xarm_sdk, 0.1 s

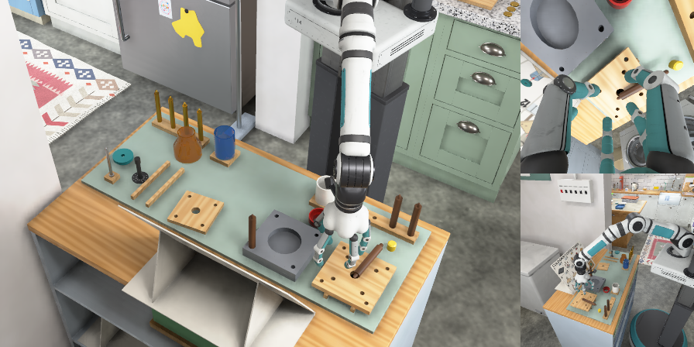R 547 468 125, 0 0 -100, -17 99 0, 62, tips 0 -31 143, 52 -17 149, 25 35 156, -25 35 151, -59 -19 150. Base. Camera 1360 1018 1333, -50 -50 -71, -72 69 2
arm.set_servo_cartesian([547.2, 468.0, 125.4, -179.8, -0.1, -170.2])
arm.set_gripper_position(334)
arm.move_thumb(0.0, -31.4, 143.0)
arm.move_index(52.2, -17.0, 148.5)
arm.move_middle(25.2, 34.9, 156.2)
arm.move_ring(-24.9, 34.6, 151.2)
arm.move_little(-59.2, -19.0, 150.3)
base.move(0.0, 0.0, 0.0)

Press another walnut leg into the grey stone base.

arm.set_servo_cartesian([529.9, 487.5, 121.6, -179.9, -0.1, -171.3])
arm.set_gripper_position(375)
arm.move_thumb(0.0, -36.7, 146.8)
arm.move_index(62.2, -20.0, 147.6)
arm.move_middle(29.3, 40.0, 155.2)
arm.move_ring(-24.9, 34.1, 149.3)
arm.move_little(-69.3, -22.5, 148.4)
base.move(0.1, 0.0, 0.0)
